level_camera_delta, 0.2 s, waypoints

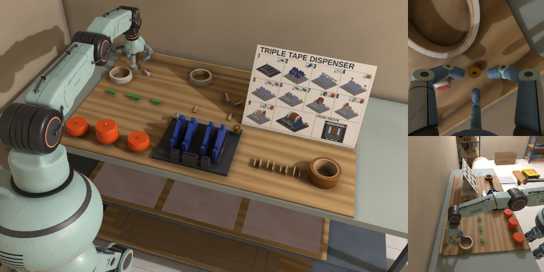R -260 1004 1505, 4 98 18, 6 -18 98, 44, tips 0 -30 132, 25 15 133, -26 15 133. Base. Camera 1035, 2 69 72, 100 -3 0

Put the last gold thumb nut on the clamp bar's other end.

R500523502500500500499t500500501i501500500m500500500 B500500500
